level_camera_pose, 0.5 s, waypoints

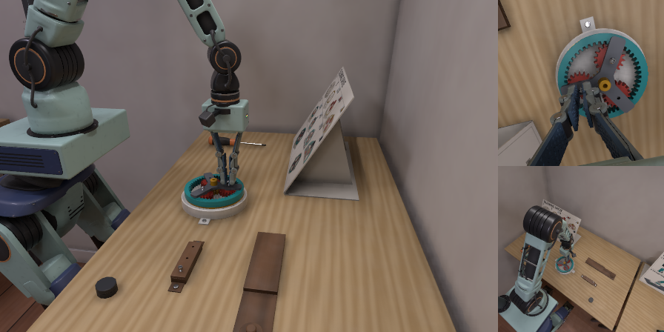R -54 387 789, 0 100 0, -98 0 18, 8. Base. Camera 466, 0 42 91, 100 1 0
R486597447500600500402500518008 B500500500

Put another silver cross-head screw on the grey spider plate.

R487598447500600500402500517005
